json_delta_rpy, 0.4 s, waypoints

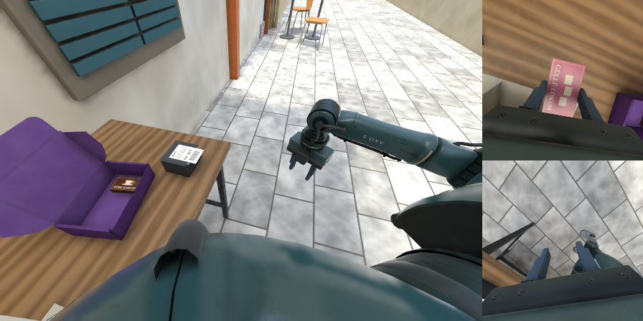R 395 -290 917, 1 0 -100, -86 -51 0, 50. L 189 579 977, 8 17 -98, 92 -40 0, 57. Base. Head -14 49. Camera 105 -20 1364, 64 -16 -75, -25 -97 0

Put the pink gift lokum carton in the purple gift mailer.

{"right": {"position": {"x": 0.2, "y": 0.1, "z": 0.0}}, "left": {"position": {"x": 101.1, "y": -101.9, "z": -27.0}, "rotation": {"roll": -2.7, "pitch": 1.0, "yaw": 1.8}, "grip": 0.42}, "base": {"forward": 0.1, "left": 0.0, "turn_left": 0.0}}
